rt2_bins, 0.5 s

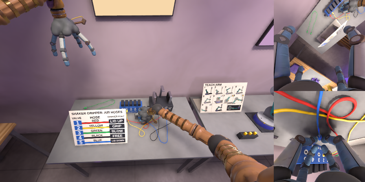R 737 -46 34, 35 45 -82, -20 89 41, 23, tips 0 -21 179, 21 0 179, 0 21 179, -21 0 179. L 765 336 658, 0 0 -100, 0 -100 0, 195, tips 0 110 179, 110 0 179, 0 -110 179, -110 0 179. Base. Camera 121 -2 963, 72 -3 -70, -4 -100 0

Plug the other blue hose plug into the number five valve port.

0 126 127 122 128 128 134 225 128 128 128 128 128 128 128 128 128 128 128 128 128 128 128 128 128 128 0 128 128 128 128 128 128 128 128 128 128 128 128 128 128 128
